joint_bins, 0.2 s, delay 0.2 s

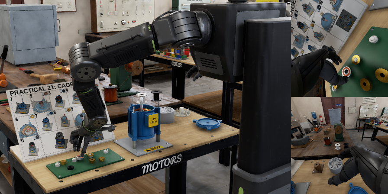R joints 51 72 -77 114 28 -26 109, 524 -227 1016, 23 66 -72, 94 -33 0, 66, tips 13 0 105, 19 79 106, 6 79 105, -8 34 55, -18 33 50. L joints 64 56 -120 88 4 -39 91, 485 379 802, 3 28 -96, -100 4 -1, 43, tips 12 -12 104, 20 -67 105, 5 -67 105, -8 -33 55, -18 -33 50. Torso joints 841. Base. Camera -808 933 1412, 80 -54 -27, -56 -83 -1

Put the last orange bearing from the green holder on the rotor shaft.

128 128 128 128 128 128 128 210 128 128 128 128 128 128 128 128 128 128 128 128 128 128 128 125 127 129 125 126 129 129 138 128 128 128 128 128 128 128 128 128 128 128 128 128 128 128 128 128 128 128
